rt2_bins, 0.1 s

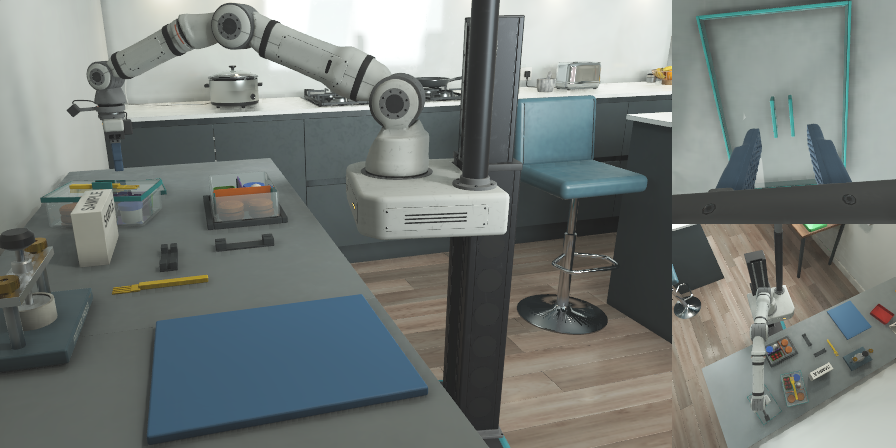R 751 -214 74, 0 0 -100, 31 -95 0, 40. Base. Camera 291 1267 383, -7 -95 -32, -100 7 -2

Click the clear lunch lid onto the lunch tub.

0 128 129 126 128 128 128 163 128 128 128
